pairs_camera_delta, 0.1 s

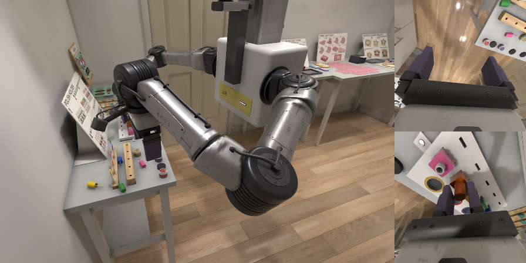R -358 -58 1085, -1 84 54, -99 -7 11, 28. L -131 31 542, 0 85 53, -47 -47 74, 94. Base. Camera 601, 0 -85 -53

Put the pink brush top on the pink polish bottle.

R: position x=+0 y=-24 z=-15 | L: position x=+0 y=+0 z=+0 | base forward=+0 left=+0 turn_left=+0.0
